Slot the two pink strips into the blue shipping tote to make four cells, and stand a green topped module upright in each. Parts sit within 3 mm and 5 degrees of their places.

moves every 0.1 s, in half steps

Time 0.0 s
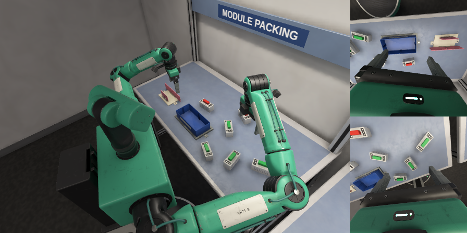C546 R556677397500600500530500405110e560660312 L473674476500600500470500595110e392659497

R498498496 L498498496
hold
L500498498
L502500498500502500500
L504500498498506500500
L506502500498506498500
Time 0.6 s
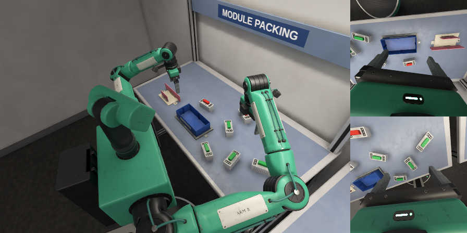C546 R556677397500600500530500405110e560660312 L473674476500600499472501596110e392659498

L508502502498508498500
L510504502498510500500
Re498500502 L512504502498510500500e512500503
L514506503498512498500e512502502
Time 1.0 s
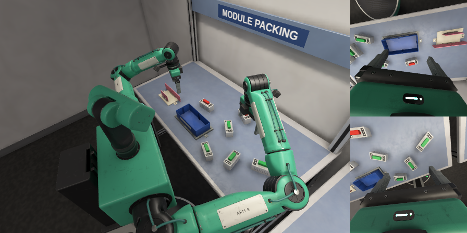C546 R556677397500600500531500405110e560660312 L476675477500600497478503598110e393659498

L516506505496514498500e510498502
L518508505496516498500e512494502
L518510505498516498500e512496502
Re498500504 L518510507498516498500e512498503
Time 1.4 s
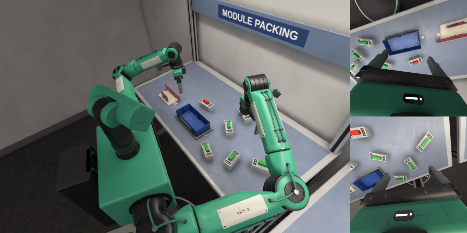C546 R556677397500600500531500405110e560660312 L480678479501600494490506599110e395658499

L520510511498518498500
L520512511498520498500
L519512513498520498500
L519514515498520498500
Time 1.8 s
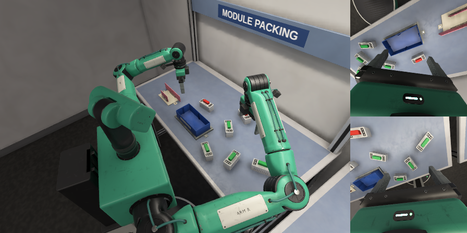C546 R556677397500600500531500405110e560660312 L485681482501600492505508600110e398657499

L519514517498520496500
L517516521498522496500
L517516523500522498500
L515516525502520498500
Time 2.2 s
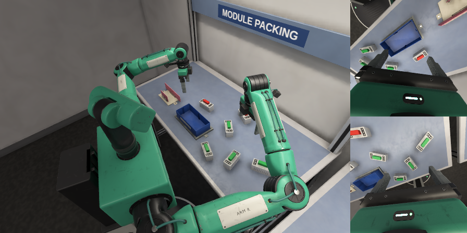C546 R556677397500600500531500405110e560660312 L489685487501600490522509597110e399655500

L513518527502520496500e506488502
L509518534502520496500e502492500
R498498498 L503520536502520498500e502498500
L500520538502520498500e502502500
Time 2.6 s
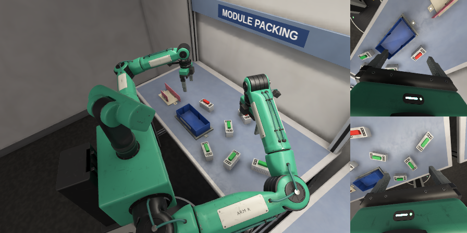C546 R556677397500600500530500405110e560660312 L491690495501600491537508593110e400654500

L500520542504520498500e500502500
L496520542504520498500e498504498
L492520544504518498500e496508498
L486522547504518498500e494512498
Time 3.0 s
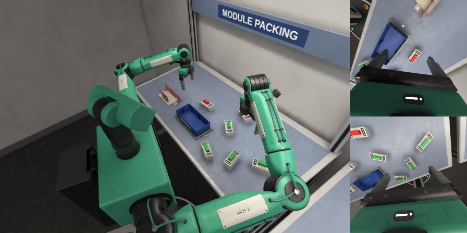C546 R556677397500600500531500405110e560660312 L491695505502600492551506586110e399656500

L482524549504518498500
L480524549504516498500
L476524549504516500500
L472524547504516500500
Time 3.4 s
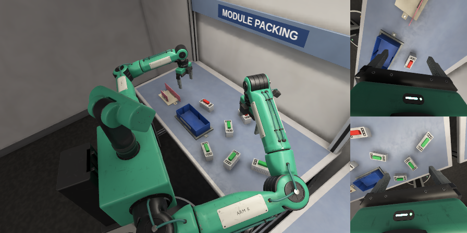C546 R556677397500600500531500405110e560660312 L487701517502600494562504579110e396659499

L470524545506514500500
L466524543506514500500e492548492
L464526544504514500500
L464530546504516500500
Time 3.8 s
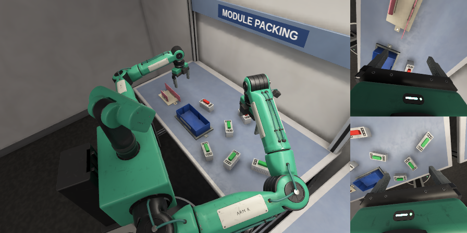C546 R556677397500600500531500405110e560660312 L480706527502600497570501571110e393668497

L462530540502514500500
L463526534502512500500
L463526530504510500500
L465526527504510502500
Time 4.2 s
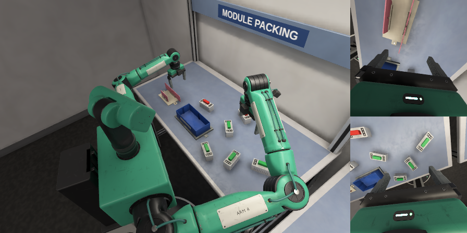C546 R556677397500600500530500405110e560660312 L472713536502600498577500564110e389675495

L465526525502510502500
L469522523502510500500
L471522519502508500500
L473520515502508502500
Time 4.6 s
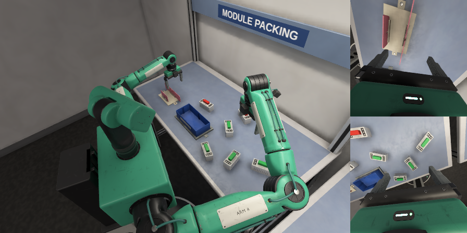C546 R556677397500600500530500405110e560660312 L465719542501600499581500558110e387679492

L474518511502508502500
L478514511500506500500
L482512509500504500500
L484510505500504500500
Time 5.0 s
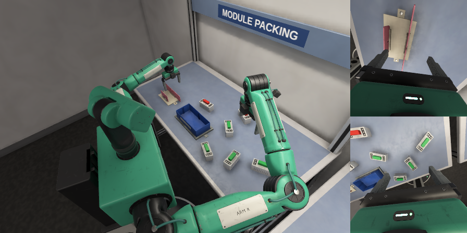C546 R556677397500600500531500405110e560660312 L461723545500600500584500554110e385681491

L488506502
L492502502502502500500
L496500500
hold
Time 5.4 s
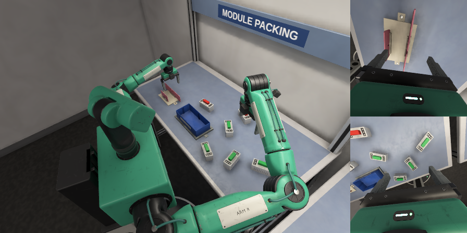C546 R556677397500600500531500405110e560660312 L459725545500600500585500553110e384682490

hold
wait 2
L498496496
L498494494
hold
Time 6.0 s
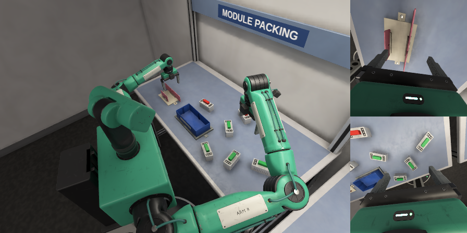C546 R556677397500600500530500405110e560660312 L459725545500600500585500553110e384683490

L498496496
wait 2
R499498482e505488482 L498504498500500500460
R502500462e512476457 L498510498500500500460
R506500440e515470435 L496514496500500500460
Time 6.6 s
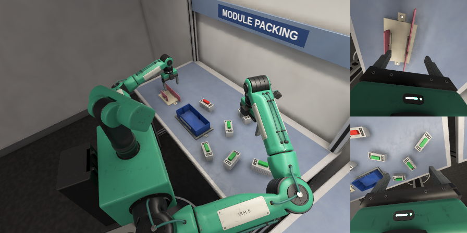C546 R557677394500600500531500405110e561658307 L459726545500600500585500553083e384683490

R507500424e515460417 L494516494500500500460
R506500414e512450401 L494522496500500500472
R506500410e504440398 L494530496e500504498
R506498410e496432396 L498532498e502504500
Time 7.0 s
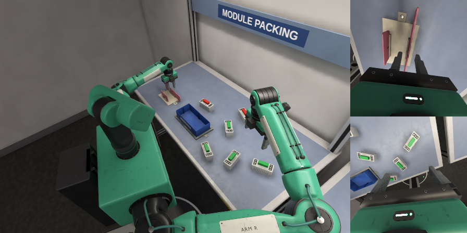C546 R558677376500600500531500405110e564646286 L458731545500600500585500553036e383684489

R506500408e490456402 L498534498
R506496410e488480410 L500522498
R506500410e489504416 L498514496502500500464
R506502410e485508417 L498506498
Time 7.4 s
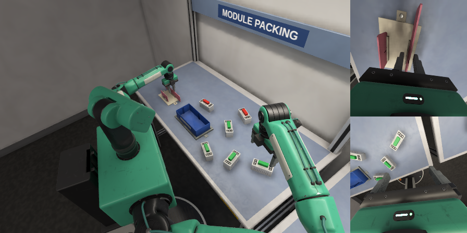C546 R560678356500600500531500405110e561641265 L458738545500600500585500553015e383685489

R506502410e481510419 L500502498500500500500
R506502410
R508502412 L498500498
R508500412
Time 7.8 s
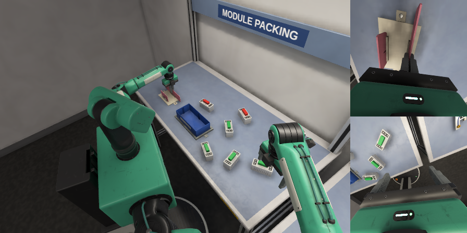C546 R562679337500600500531500405110e555644246 L458738545500600500585500553002e383685489

R506500410 L498496496
R504500410 L498484496
R506500412 L498466496
R507502418e457506436 L500448496
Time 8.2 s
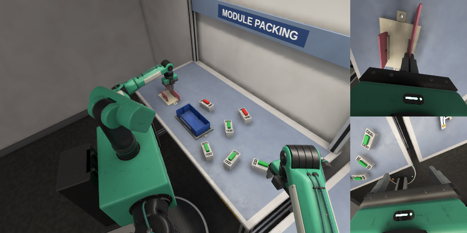C546 R564679317500600500531500405110e546647228 L458735545500600500585500553002e383685489

R505502428e460502444 L502434494
R504500448 L507422482
R503500468 L514420463
R501500484 L527446435
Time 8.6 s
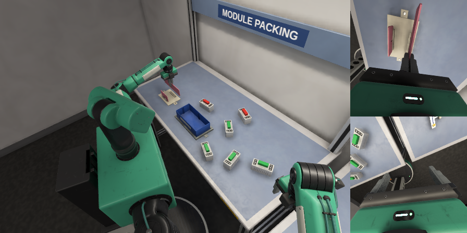C546 R565679306500600500531500405110e539648219 L460719541500600500585500553002e384683490

L536474410e500500500
L542490400e500500500
L544496396e504496504
L544498398e510492508
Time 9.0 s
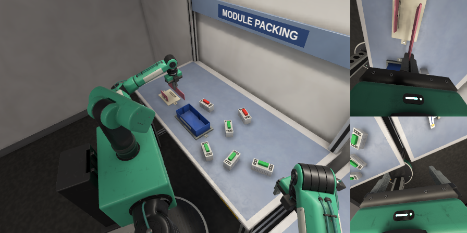C546 R565679305500600500531500405110e539648219 L469716520500600501585500553002e384683490

L544500398e514484511
L544498398e517474515
L544498398e525462521
L546498396e533446527
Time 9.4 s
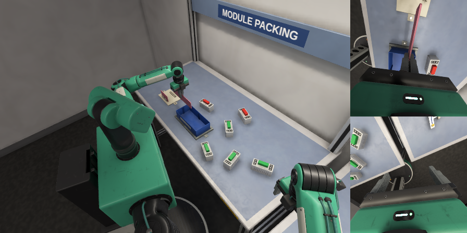C546 R565679305500600500530500405110e539648219 L479715498499600501585500553002e388678493

L546498396e543428530
L544500398e551400532
L542504404e563378529
L533516419
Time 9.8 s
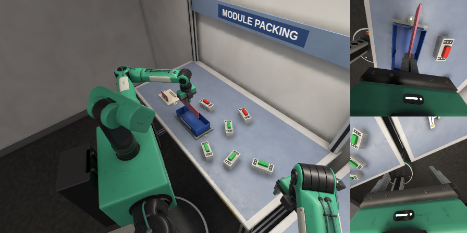C546 R565680305500600500530500405110e539648219 L489716477499600501585500553002e399657500

L523524439
L513526465
L502524488
R496498500 L496514498
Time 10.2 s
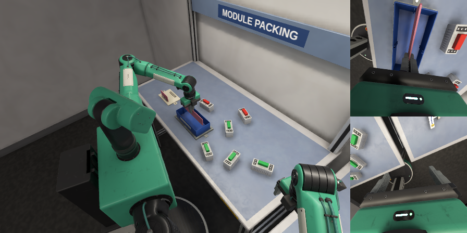C546 R565680305500600500531500405110e539648219 L492721468499600500585500553002e408645501

hold
hold
L500498498
hold
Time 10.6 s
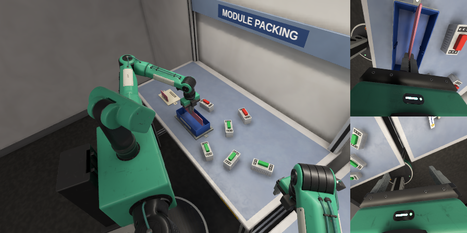C546 R565679305500600500530500405110e539648219 L492722468500600500585500553002e408645501

hold
hold
R496498498 L496498500
L496500500
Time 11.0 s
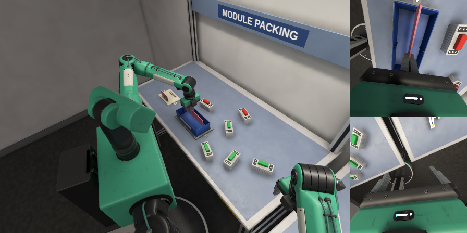C546 R565680305500600500530500405110e539648219 L492722468500600500585500553002e408645501

hold
R498498498 L498498500
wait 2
L498500500
R498498498 L496504500
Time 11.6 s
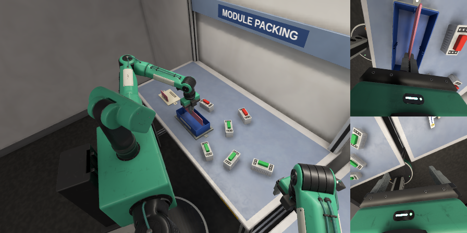C546 R565679305500600500530500405110e539648219 L492722469500600500585500553002e408645501

L496508502
L498510500
L498510498
L498510498
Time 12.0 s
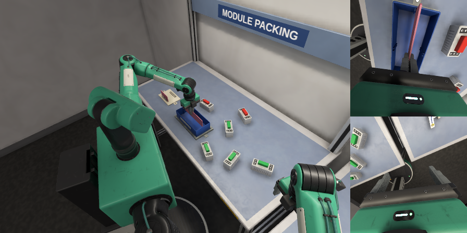C546 R565679305500600500530500405110e539648219 L492725469500600500585500553002e408645501

L498510498
L498508500
L498508500
L498510498
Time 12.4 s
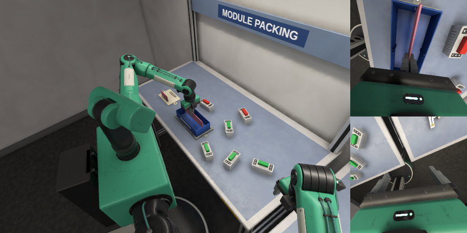C546 R565679305500600500530500405110e539648219 L492727469500600500585500553002e409645501

L496510498
L496510500
L498510500
L500508498
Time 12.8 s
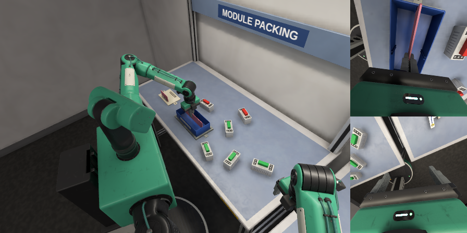C546 R565679305500600500530500405110e539648219 L492730469500600500585500553002e410644501

L498508498
L498508500
L498510500
L498510498
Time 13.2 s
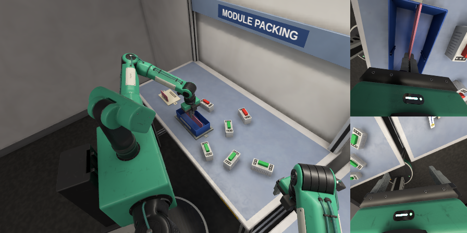C546 R565679305500600500530500405110e539648219 L492733469500600500585500553002e412644502

L498508498
L498508500
L498510500
L498510498
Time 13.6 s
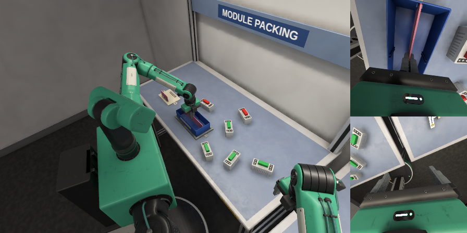C546 R565679305500600500530500405110e539648219 L492735469500600500585500553002e413643502

L498508498
L498508498
L498508498
L498508498
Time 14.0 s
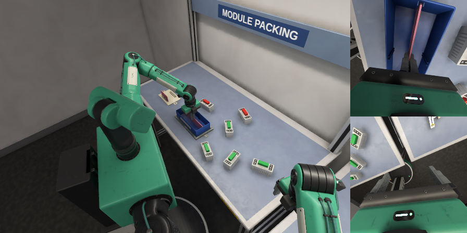C546 R565679305500600500530500405110e539648219 L492737469500600500585500553002e415642502

L498508500e504504502
L498508500
L498508500
L498506498
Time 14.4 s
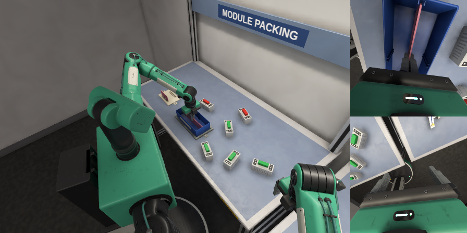C546 R564679305500600500531500405110e539648219 L492739469500600500585500553002e415643502

hold
L498498500
hold
hold
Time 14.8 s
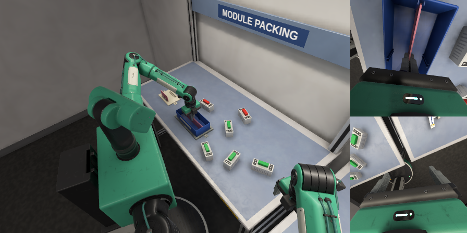C546 R565679305500600500531500405110e539648219 L492739469500600500585500553002e415643502

hold
hold
hold
L498498498500500500518
hold
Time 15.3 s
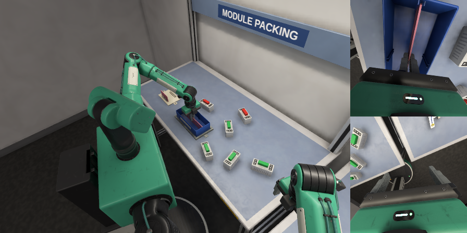C546 R565679305500600500530500405110e539648219 L492739469500600500585500553017e415643502

hold
hold
L498496500
L498484500
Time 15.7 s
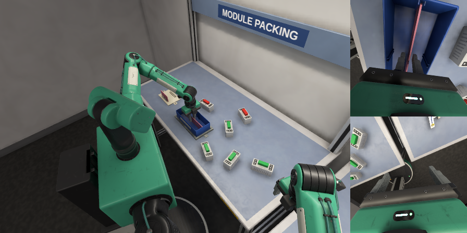C546 R565679305500600500530500405110e539648219 L492739469500600500585500553020e415643502

L498470498
L498450498
L496436502
L483432521
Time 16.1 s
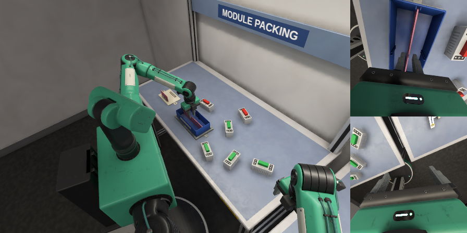C546 R565679305500600500531500405110e539648219 L492729469500600500585500553020e409645501

L466436543
L449460564e411646472
L437488579500500500516e422642457
L434504587
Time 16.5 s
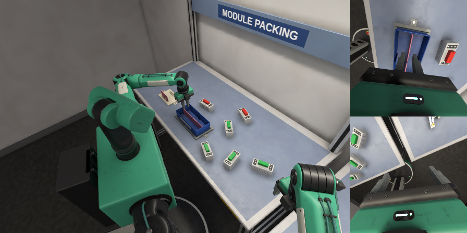C546 R564679305500600500530500405110e539648219 L482720482501600499585500553021e390675495

L434508587
L432508587e450544462
L430508587e453514470
L430506587e461510474
